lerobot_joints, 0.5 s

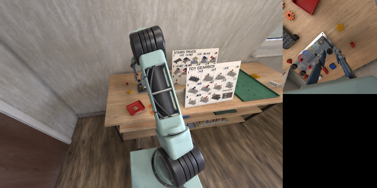R joints -17 42 -19 73 14 67 17, 621 59 100, 0 0 -100, 34 94 0, 33. Torso joints 229. Base. Head -8 48. Camera -2 124 604, 66 -9 -74, -14 -99 0
{"j1.pos": -16.9, "j2.pos": 42.4, "j3.pos": -19.1, "j4.pos": 73.2, "j5.pos": 14.1, "j6.pos": 66.9, "j7.pos": 16.5, "grip.pos": 24, "t1.pos": 229.5, "forward.pos": 0.0, "left.pos": 0.0, "turn_left.pos": 0.0, "pan.pos": -7.9, "tilt.pos": 47.9}

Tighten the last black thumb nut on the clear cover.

{"j1.pos": -10.4, "j2.pos": 41.3, "j3.pos": -7.9, "j4.pos": 73.2, "j5.pos": 5.6, "j6.pos": 66.1, "j7.pos": -34.6, "grip.pos": 24, "t1.pos": 229.5, "forward.pos": 0.0, "left.pos": 0.0, "turn_left.pos": 0.0, "pan.pos": -7.8, "tilt.pos": 47.8}
